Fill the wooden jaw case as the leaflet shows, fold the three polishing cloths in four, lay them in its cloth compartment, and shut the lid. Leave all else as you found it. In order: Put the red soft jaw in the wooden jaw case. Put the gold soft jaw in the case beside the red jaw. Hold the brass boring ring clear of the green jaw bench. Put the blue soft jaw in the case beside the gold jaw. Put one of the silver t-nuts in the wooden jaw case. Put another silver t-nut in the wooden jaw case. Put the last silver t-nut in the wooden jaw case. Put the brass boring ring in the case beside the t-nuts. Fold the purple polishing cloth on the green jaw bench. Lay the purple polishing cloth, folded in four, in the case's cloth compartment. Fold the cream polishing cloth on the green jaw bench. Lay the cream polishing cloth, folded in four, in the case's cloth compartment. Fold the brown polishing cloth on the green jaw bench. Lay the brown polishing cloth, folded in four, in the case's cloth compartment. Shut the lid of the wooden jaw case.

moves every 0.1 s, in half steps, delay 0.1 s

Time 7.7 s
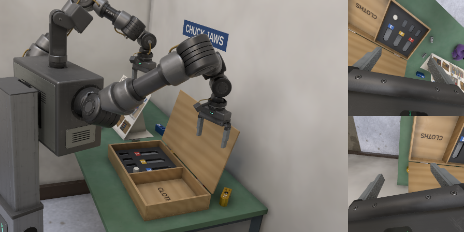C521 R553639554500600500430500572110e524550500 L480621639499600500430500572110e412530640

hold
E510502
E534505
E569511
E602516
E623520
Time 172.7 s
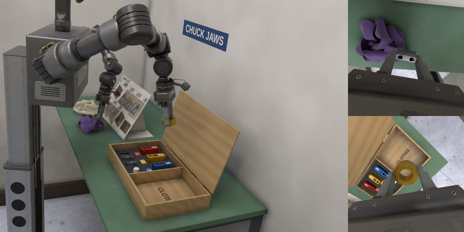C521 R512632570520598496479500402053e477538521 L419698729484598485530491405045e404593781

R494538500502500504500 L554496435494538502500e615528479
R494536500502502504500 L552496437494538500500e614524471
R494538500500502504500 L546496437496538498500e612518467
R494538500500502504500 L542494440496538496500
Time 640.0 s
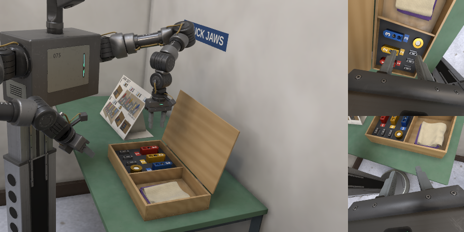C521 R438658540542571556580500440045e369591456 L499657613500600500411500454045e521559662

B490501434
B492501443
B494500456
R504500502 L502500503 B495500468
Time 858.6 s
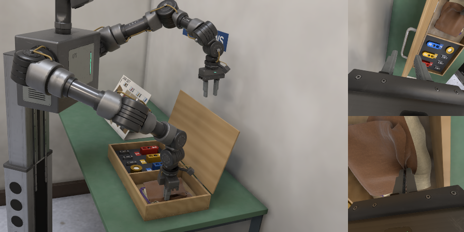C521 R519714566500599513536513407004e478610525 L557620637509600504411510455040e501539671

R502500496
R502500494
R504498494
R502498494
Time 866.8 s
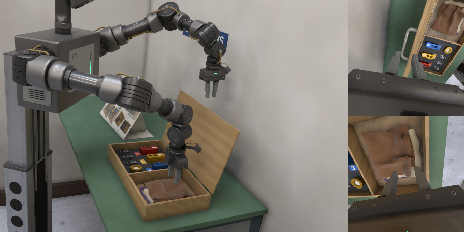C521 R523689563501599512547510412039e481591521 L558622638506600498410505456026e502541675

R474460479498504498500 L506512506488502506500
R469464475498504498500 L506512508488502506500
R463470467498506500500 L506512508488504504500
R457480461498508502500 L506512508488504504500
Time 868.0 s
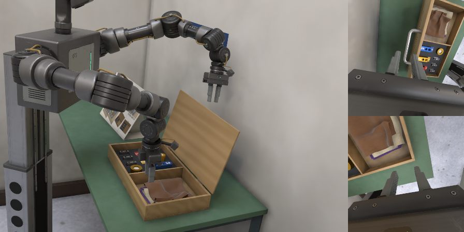C521 R496677540503600508531506405039e465580489 L562629642496597477409487461026e506552685

R443492445498512502500 L500502502498500500500
R443492445498512502500
R441492447498512502500 L498500500
R443494449498510502500
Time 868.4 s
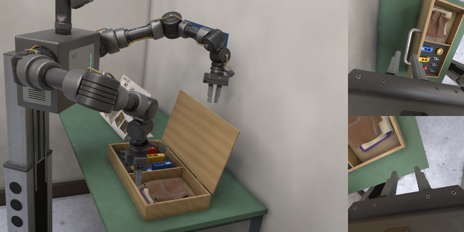C521 R487676531503600506525506403039e459579481 L562629642496597476409487461026e506553686

R447494453498510502500
R455496459498508502500
R467496471498506502500
R480498480498504500500
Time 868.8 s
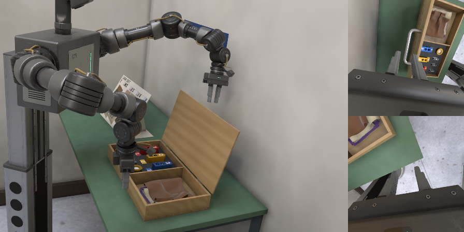C521 R478675522502600505519505402039e450578472 L562629642496597476409487461026e506553685

R490498492
hold
hold
R500500500
hold
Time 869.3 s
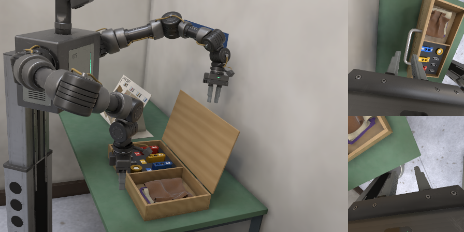C521 R476675521502600504518504402039e448578470 L562629642496597476409487461026e506553685

L500500500500500500495
L500502500
L500506498498500500500
L498510496
L498516494498500502500
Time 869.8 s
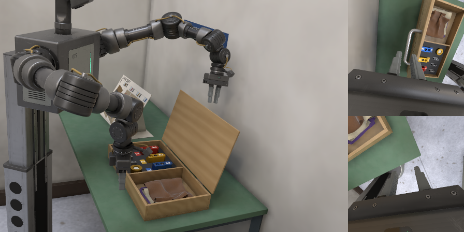C521 R476675521502600504518504402039e448578470 L562630642496597476409487461021e506553685

L498520494498500502500
L498522494
L498522494498500502500
L498520494498502502500
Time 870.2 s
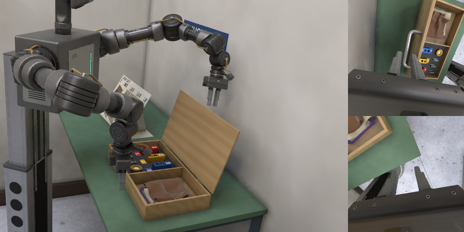C521 R476675521502600504518504402039e448578470 L561634641495597475409485461021e507555686

L498520492
L498520492498500500500
L498520492498500500500
L498514496496500502500
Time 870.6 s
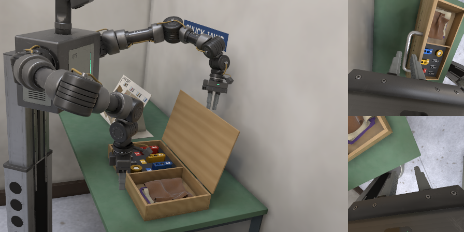C521 R476675521502600504518504402039e448578470 L561638640494596473409484462021e508558686

L498510498
hold
hold
hold
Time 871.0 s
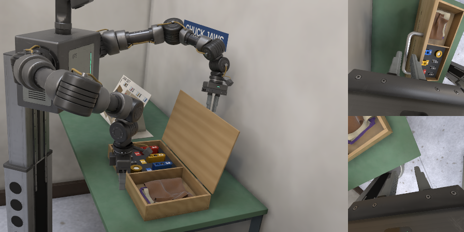C521 R476675521502600504518504402039e448578470 L561639639493596472409483462021e508559686

L500502498
L500504498
L500508498
L498510498
L498512498
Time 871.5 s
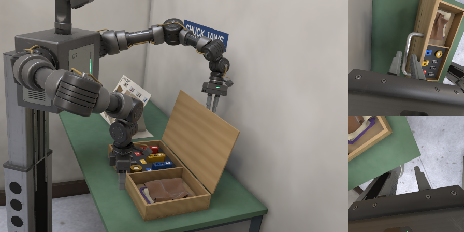C521 R476675521502600504518504402039e448578470 L561640639493596472409483462021e509560686

L498514496
L500514496
L498516494502500498500
L498516496
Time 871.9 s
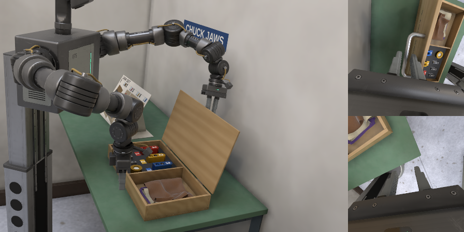C521 R476675521502600504518504402039e448578470 L561643638493596472409483462021e509562686

L498516496
L500514496
L500512496
L498510498
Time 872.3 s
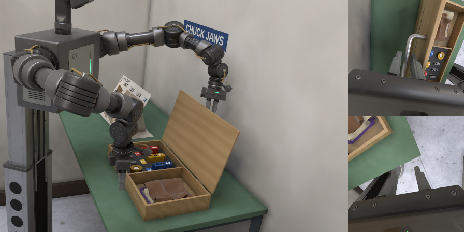C521 R476675521502600504518504402039e448578470 L560646637494596473409484462021e509563686

L498506498
hold
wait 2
L500500500500500500497
hold
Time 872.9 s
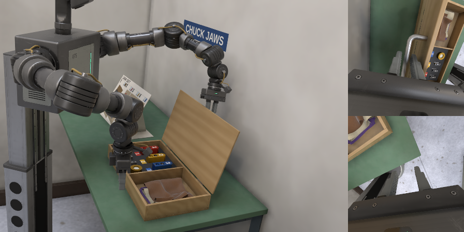C521 R476675521502600504518504402039e448578470 L560647637494596473409484462021e510564686

hold
L500500500500500500497
hold
L500500500500500500497
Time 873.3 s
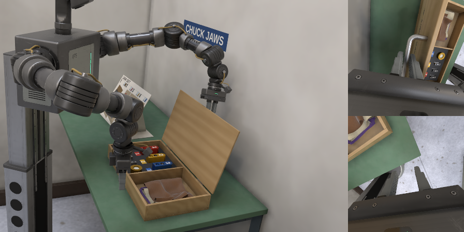C521 R476675521502600504518504402039e448578470 L560647637494596473409484462015e510564686

hold
L500500500500500500497
hold
L502500502500500500497
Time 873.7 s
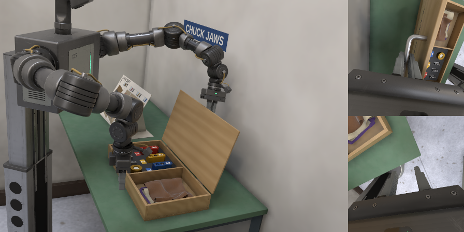C521 R476675521502600504518504402039e448578470 L560647637494596473409484462010e510564685

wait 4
L494496498
L488492494
L478490490500502498500
L472488489
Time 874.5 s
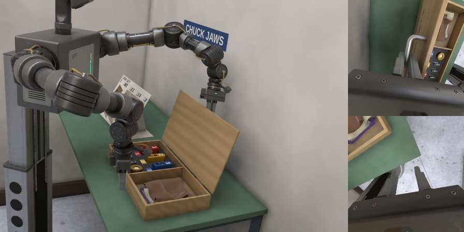C521 R476675521502600504518504402039e448578470 L559647636494596473409483461010e509564686

L466486487502502498500
L464486485502500498500
L462488483504500498500
L458488481
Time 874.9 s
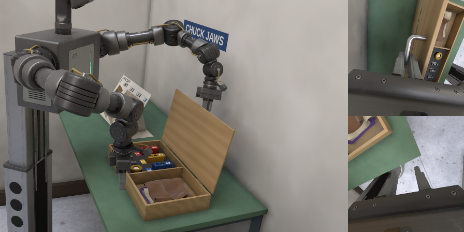C521 R476675521502600505518504402039e448578470 L553644634496596474409486461010e508561691

L456490481504502498500
L452490479
L450492477504502498500
L448494477504502498500
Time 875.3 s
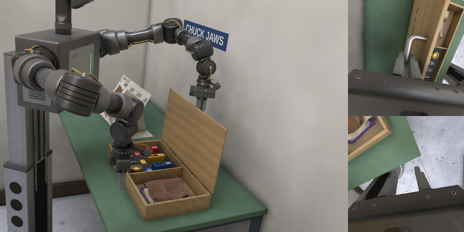C521 R476675521502600504518504402039e448578470 L546643631498597476409488460010e507559693

L445496475504500498500
L445498475504500498500
L445502475504500498500
L445504475504502496500
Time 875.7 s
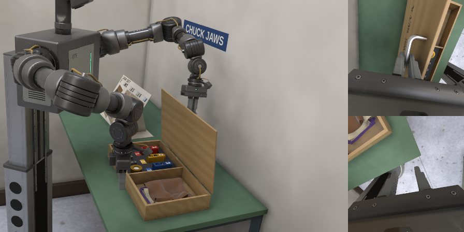C521 R476675521502600504518504402039e448578470 L537642626500598478409491459010e506558693

L445506475
L447508475502500498500
L452510477502500498500e502490482
L454512477504500498500e503492476
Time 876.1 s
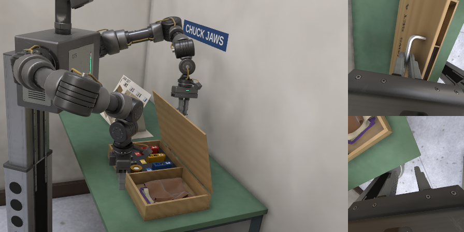C521 R476675521502600504518504402039e448578470 L527643622502598480409494459010e507558692

L456514479504500498500
L458514479504500498500
L462514483
L466514483502500498500
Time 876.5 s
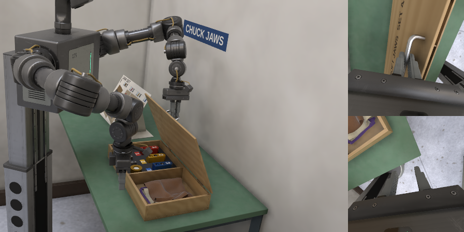C521 R476675521502600504518504402039e448578470 L518645618504598483409497459010e507557687

L470514485
L474514487
L478512488502500500500
L482510490
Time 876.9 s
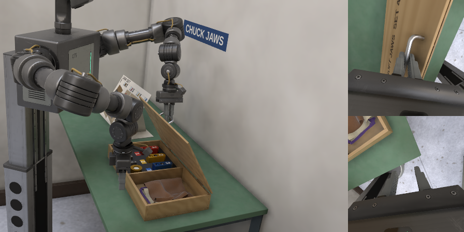C521 R476675521502600504518504402039e448578470 L512648615506599484409498459010e508558683

L490506494
hold
hold
L496502496500498498500
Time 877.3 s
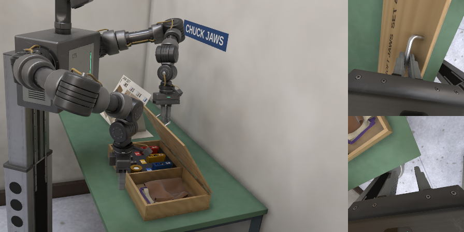C521 R476675521502600504518504402039e448578470 L509649614506599485409499459010e509558681

L490506490
L484510488502498498500
L482512486
L480516484502498498500
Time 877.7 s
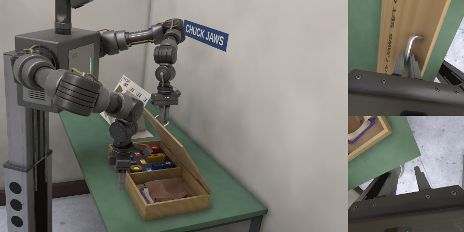C521 R476675521502600504518504402039e448578470 L507651613507599486409501458010e509559678

L476518485
L476520483502498498500
L474524483502498498500
L472526481
